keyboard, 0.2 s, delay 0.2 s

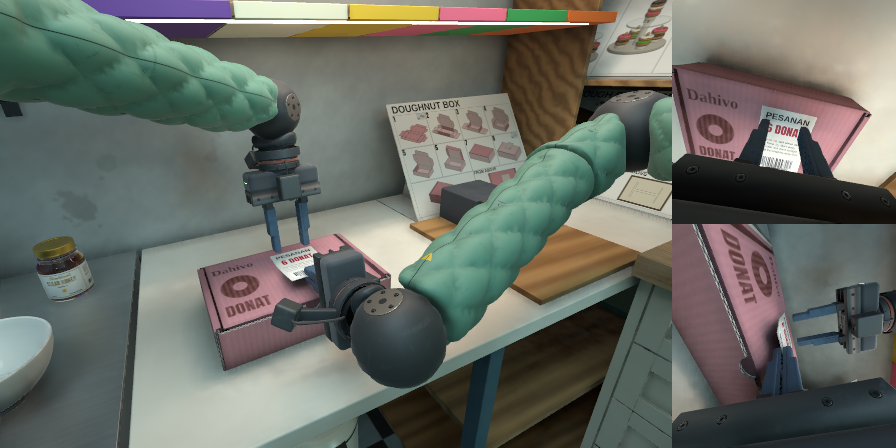R -44 274 440, -44 21 87, -9 -98 18, 0. L -87 260 526, 6 99 -13, 89 0 45, 38. Base. Camera 354, -2 40 91, 100 4 0

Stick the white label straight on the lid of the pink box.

R> z2 L> f4 w3 i2 j1
